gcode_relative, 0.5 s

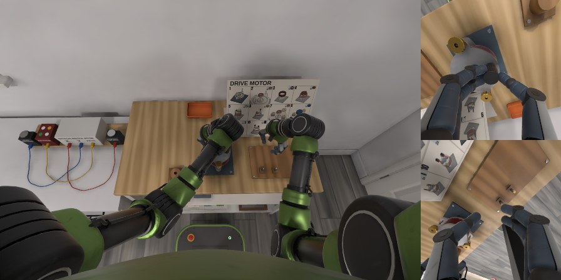R 470 -246 1054, 0 0 -100, -70 -72 0, 35, tips 0 -27 146, 12 26 147, -12 26 147. L 487 0 995, 1 1 -100, 43 90 1, 19, tips 0 20 145, 12 -15 146, -12 -15 146. Base. Head 0 62. Camera 98 -2 1803, 47 0 -88, 0 -100 0

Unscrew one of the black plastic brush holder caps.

T1 G91 G1 X0.0 Y0.0 Z0.0 A0.0 B0.0 C0.0 S35.5
T2 G91 G1 X0.1 Y-0.5 Z-2.3 A0.0 B0.0 C0.0 S26.2
T2 M100 (thumb) 0.0 8.3 2.3
T2 M100 (index) 0.0 -11.1 1.9
T2 M100 (middle) 0.0 -12.1 2.4
